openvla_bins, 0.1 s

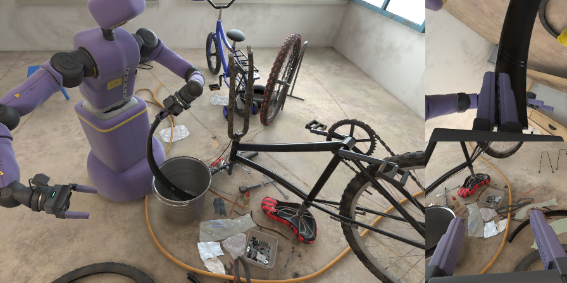R -336 165 639, 95 17 24, 7 68 -73, 68. L -206 -93 914, -79 59 19, 53 80 -28, 3. Camera 1158, 3 -73 -68

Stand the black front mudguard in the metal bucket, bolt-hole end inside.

128 128 128 128 128 128 254 127 130 129 128 129 127 2
